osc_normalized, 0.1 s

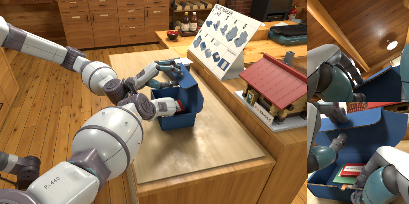R 748 -66 841, 5 68 -73, 100 -7 0, 0, tips 22 46 152, 28 63 154, 6 63 153. L 830 -29 960, 96 -9 -28, -28 3 -96, 23, tips 21 -38 152, 30 -80 154, 5 -82 155. Base. Camera 538 -760 1388, 21 79 -57, 96 -26 -1

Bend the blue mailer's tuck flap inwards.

[0.000, 0.000, 0.000, 0.000, 0.000, 0.000, 0.99, 0.000, 0.000, 0.000, 0.000, 0.000, 0.000, 0.000, 0.000, 0.000, 0.006, 0.001, -0.013, 0.000, 0.000, 0.000, 0.61, 0.000, 0.000, 0.000, 0.000, 0.000, 0.000, 0.000, 0.000, 0.000, 0.000, 0.000, 0.000]
